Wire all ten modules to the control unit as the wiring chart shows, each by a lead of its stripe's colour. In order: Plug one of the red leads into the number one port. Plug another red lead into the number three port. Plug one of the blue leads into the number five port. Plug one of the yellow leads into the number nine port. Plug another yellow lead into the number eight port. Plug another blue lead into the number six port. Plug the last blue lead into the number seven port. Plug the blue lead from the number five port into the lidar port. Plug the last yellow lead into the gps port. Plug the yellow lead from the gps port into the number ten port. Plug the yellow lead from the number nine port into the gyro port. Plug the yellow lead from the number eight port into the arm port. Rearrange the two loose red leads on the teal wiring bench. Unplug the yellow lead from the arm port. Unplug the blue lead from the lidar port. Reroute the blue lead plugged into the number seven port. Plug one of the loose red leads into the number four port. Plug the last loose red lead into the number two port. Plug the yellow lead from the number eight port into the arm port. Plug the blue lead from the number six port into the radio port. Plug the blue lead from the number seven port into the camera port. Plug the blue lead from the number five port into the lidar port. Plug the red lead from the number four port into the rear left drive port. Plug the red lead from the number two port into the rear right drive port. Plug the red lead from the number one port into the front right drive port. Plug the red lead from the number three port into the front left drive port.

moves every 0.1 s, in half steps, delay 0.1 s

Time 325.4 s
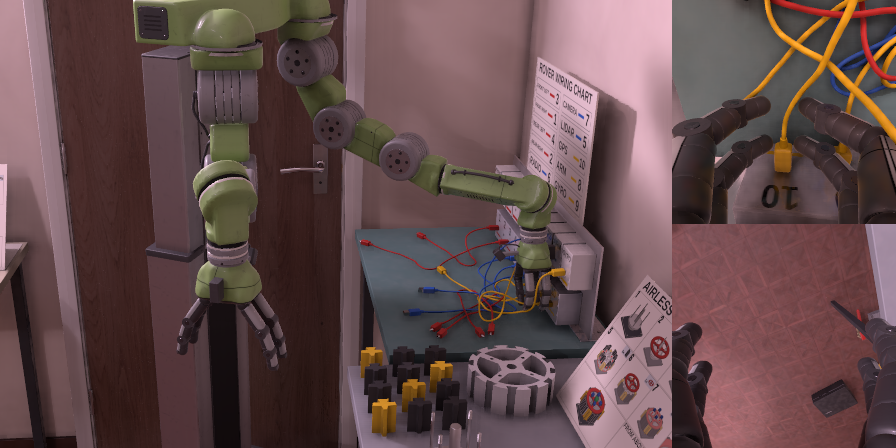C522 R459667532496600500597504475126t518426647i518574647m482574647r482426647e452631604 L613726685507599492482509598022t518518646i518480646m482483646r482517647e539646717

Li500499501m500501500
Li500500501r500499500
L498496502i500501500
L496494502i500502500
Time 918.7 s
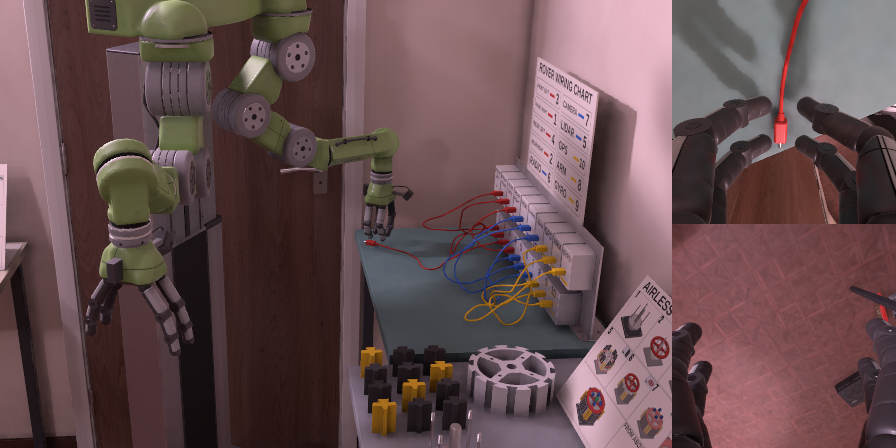C522 R425658530496600500594504466126t518426647i518574647m482574647r482426647e425623603 L527728786497600502468501405019t518517647i518482646m482482647r482518647e473647740

hold
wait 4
L500502502
hold
hold
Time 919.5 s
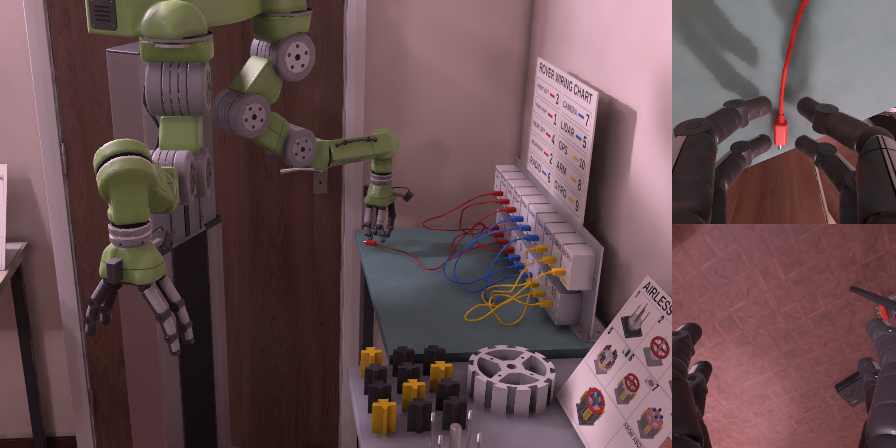C522 R425658530496600500594504466126t518426647i518574647m482574647r482426647e425623603 L527728786497600502468501405019t518517647i518482646m482482647r482518647e473647740

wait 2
L500502502
L500508504
L500512504500502500500
L500516504
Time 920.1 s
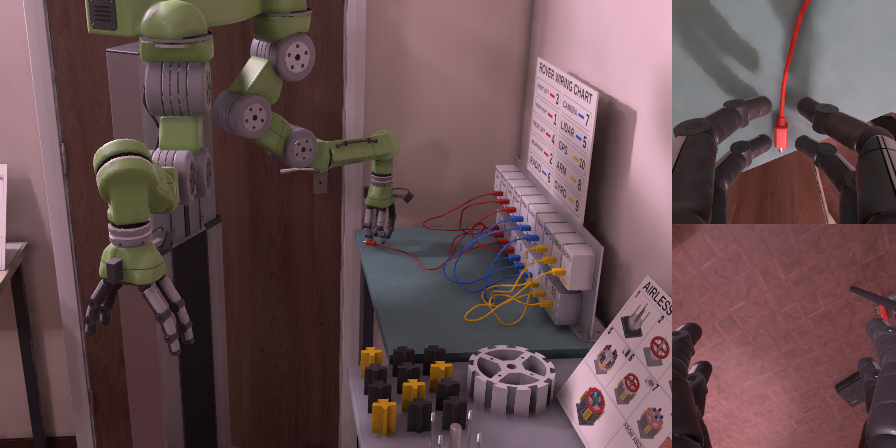C522 R425658530496600500594504466126t518426647i518574647m482574647r482426647e425623603 L527730786497600502468501405019t518517647i518482646m482482647r482518647e473648741

L502516504500502500500
L500516504
L500514502
L498512502
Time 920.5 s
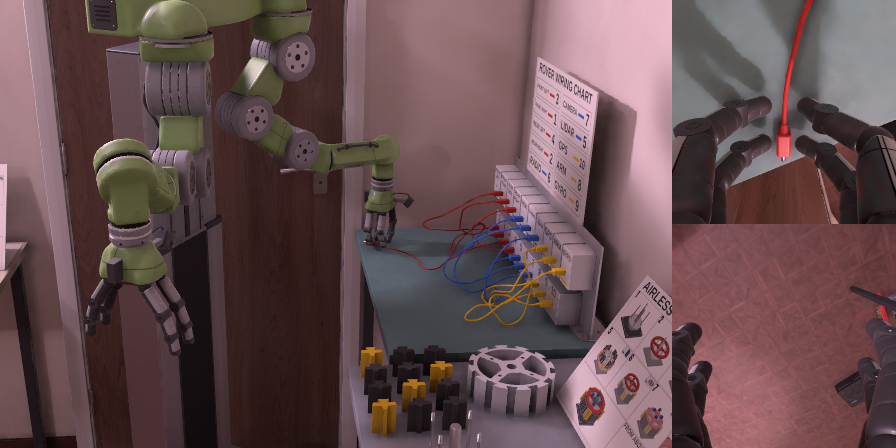C522 R425658530496600500594504466126t518426647i518574647m482574647r482426647e425623603 L527733786497600502467501406019t518517647i518482646m482482647r482518647e474649741

L498508500
L498506500
hold
L500502502
hold
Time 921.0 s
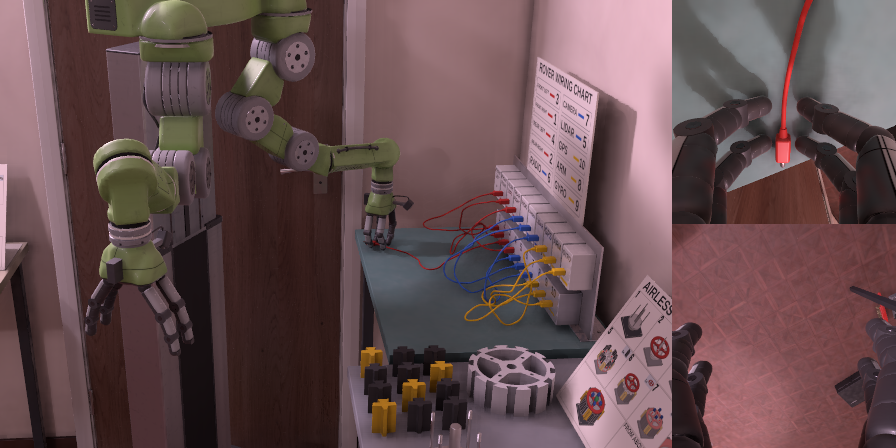C522 R425659530496600500594504466126t518426647i518574647m482574647r482426647e425623603 L527734786497600502467501406019t518517646i518482646m482482647r482518647e474650741

hold
Lt500495500i500504500m500505500r500495500
hold
L500504502m500505500r500495500
Lt500495500i500504500m500506500r500495500
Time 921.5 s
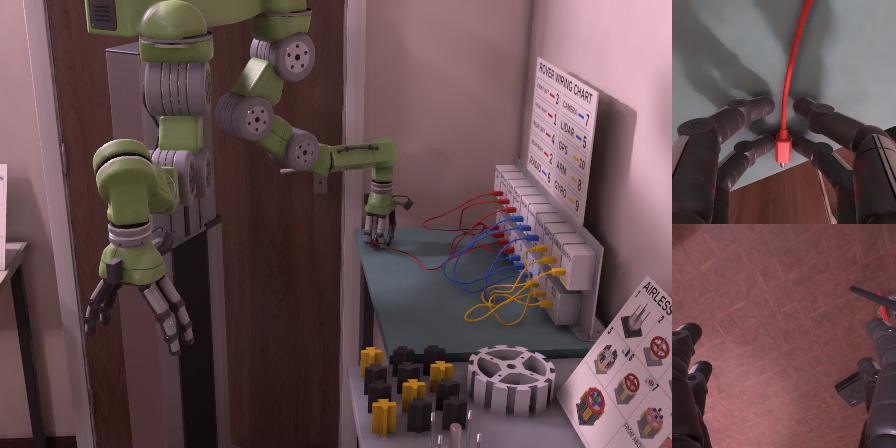C522 R425659530496600500594504466126t518426647i518574647m482574647r482426647e425623603 L527734786497600502467501406012t518514646i518485646m482485647r482514647e474650741

Lt500495500i500504500m500501500r500499500
L500504502t500495500i500504500
Lt500495500i500504500r500500499
Lt500495500i500504500
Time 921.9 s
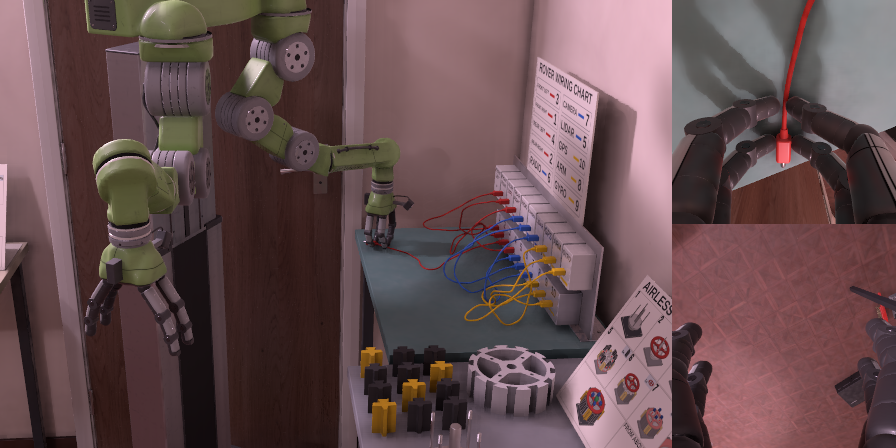C522 R425659530496600500594504466126t518426647i518574647m482574647r482426647e425623603 L527734786497600502467501406002t518507646i518490646m482486647r482514647e474650741

Lt500495500i500504500
L500502502t500495500i500504500
L500500502500502500500t500495500i500505500
L502494504500504500500i500506499
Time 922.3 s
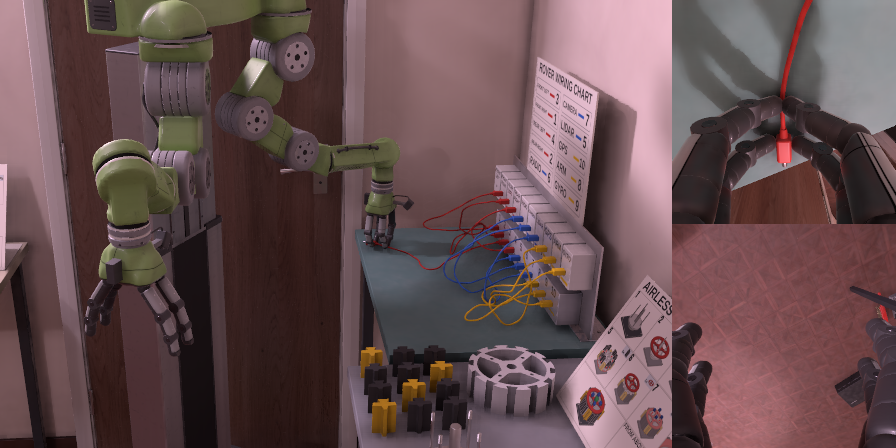C522 R425659530496600500594504466126t518426647i518574647m482574647r482426647e425623603 L527734786497600502466501406000t518504648i518491648m482486647r482515646e474649741

L504486504500506500500i500507499
L504480504500508500500i500508499
L502476502500510500500t500485492i500519490m500518492r500484493
L502476500500510500500t500474484i500534477m500533482r500468483
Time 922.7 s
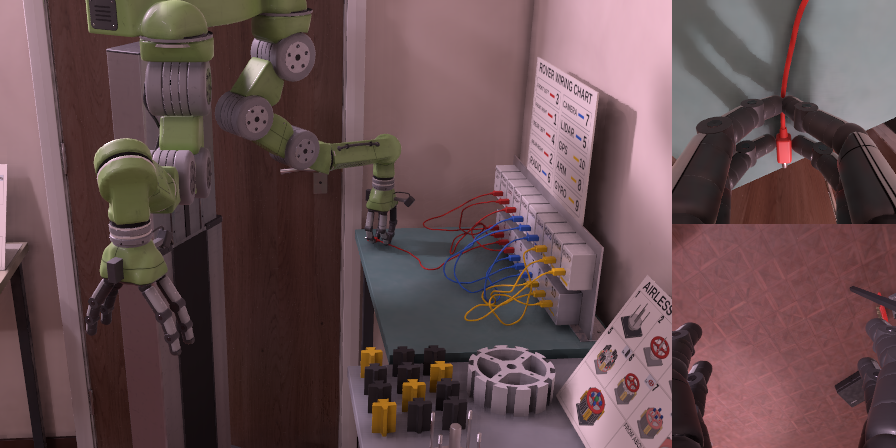C522 R425658530496600500594504466126t518426647i518574647m482574647r482426647e425623603 L528730787497600502461501408000t518503648i518494648m482487647r482514646e474648741

L502486500t500468477i500542465m500542471r500459473
hold
hold
Le502508502
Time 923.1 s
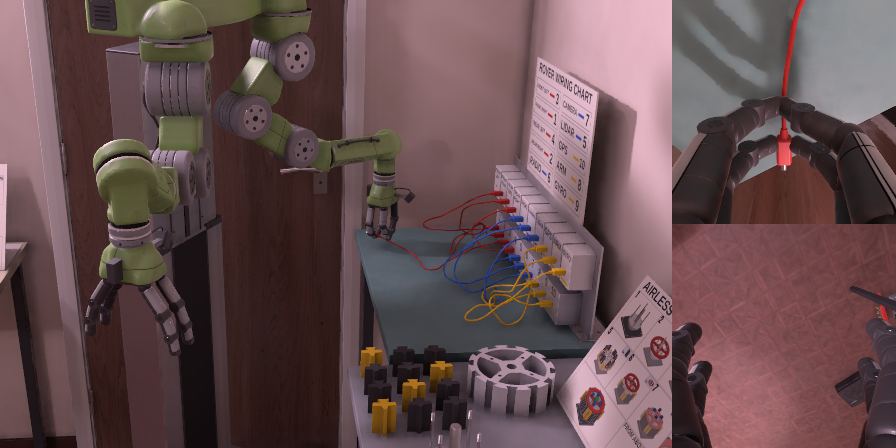C522 R425658530496600500594504466126t518426647i518574647m482574647r482426647e425623603 L528729787497600502459501409000t518500646i518494647m482489646r482512645e474648741

L500500504t500471479
L500498504500502500500
L500498504500504500500
L502498504500508500500
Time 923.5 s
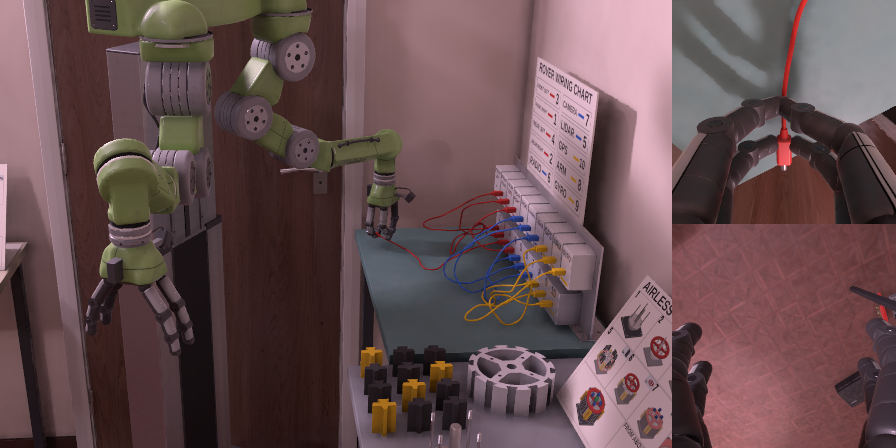C522 R425658530496600500594504466126t518426647i518574647m482574647r482426647e425623603 L529728787497600502457501410000t518500646i518494647m482489646r482512645e474648741

L502498506498512500500
L504496510498516500500
L506496512500518500500
L508494514500522500500
